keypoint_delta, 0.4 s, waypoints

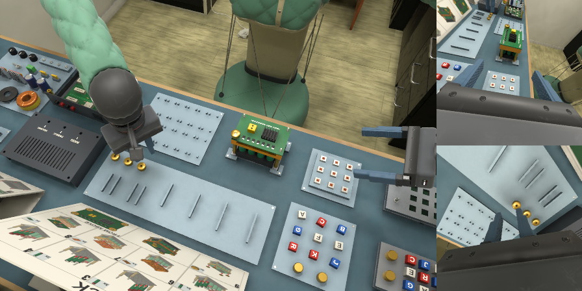R -184 629 361, 1 100 0, -84 1 -54, 28. L 293 562 319, -85 41 34, 37 0 93, 96. Base. Camera 698, -1 86 52, 100 1 0

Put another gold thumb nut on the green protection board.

R487531496478501518520501482 L500500500 B500500500
